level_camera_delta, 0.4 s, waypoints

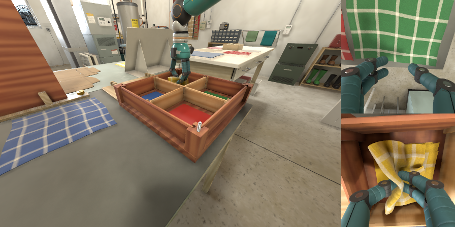R 38 174 518, 0 100 0, 72 0 -69, 0, tips 0 -7 143, 12 7 145, -12 8 145. L -410 136 -158, 0 100 0, 72 0 -69, 34, tips 0 26 146, 12 -25 147, -12 -25 146. Base. Head -45 35. Camera 237, 0 57 82, 100 0 0

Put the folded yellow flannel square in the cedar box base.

R497509503t500516491i500485493m500485493 L500500500500500500501t500500499i500500500m500500500 B500500500
